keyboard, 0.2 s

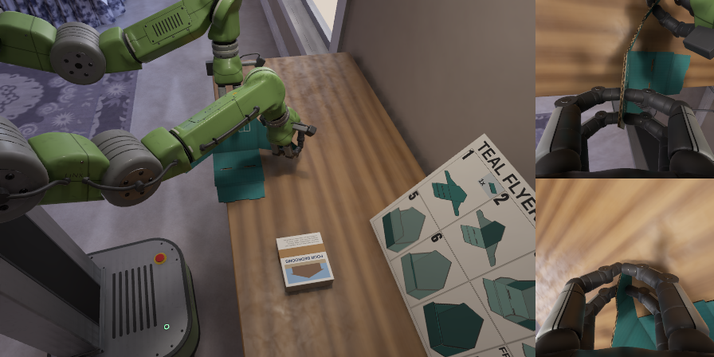R 76 624 615, 32 91 26, -39 37 -84, 0, tips 19 -8 143, 18 3 141, -18 7 142, -18 -11 144. L -86 545 666, 3 99 -16, 15 -16 -98, 0, tips 18 5 128, 18 -9 129, -18 -9 129, -18 6 127. Base. Camera 1406, 1 78 63, 100 -1 0

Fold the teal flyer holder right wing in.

R> a7 s8 i2 e6 j2
